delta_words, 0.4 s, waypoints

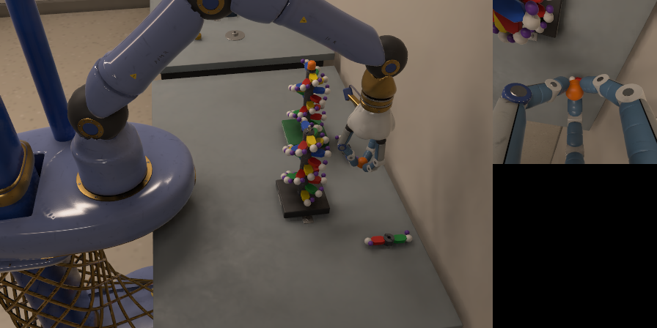R 242 714 755, 0 100 0, 99 0 -12, 14, tips 0 -15 146, 13 7 146, -13 7 145. Base. Camera 1675, 0 69 72, 100 0 0

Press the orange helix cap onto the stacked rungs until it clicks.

R left 48 up 73 away 23 ccw 13 tipleft 1 close 14t500510495i488494493m511493494 B500500500
